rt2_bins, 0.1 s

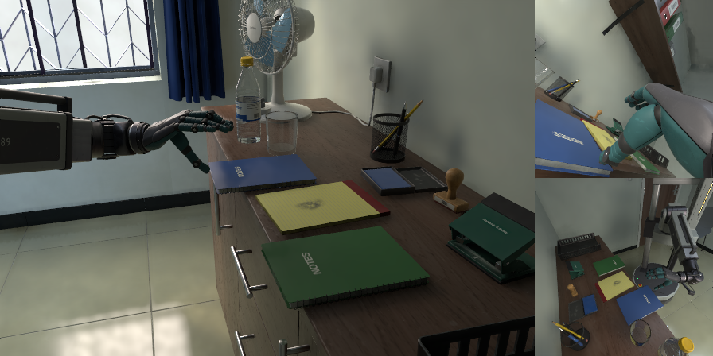R 622 -70 87, 29 -80 -52, 16 -49 86, 93, tips 18 -8 123, 21 104 119, 4 105 123, -12 106 119, -29 99 100. Camera -78 -599 404, 79 46 -41, 50 -87 -1

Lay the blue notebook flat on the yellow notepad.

0 127 131 123 119 125 128 5 127 131 128 128 126 129 128 125 128 128 125 128 128 126 128
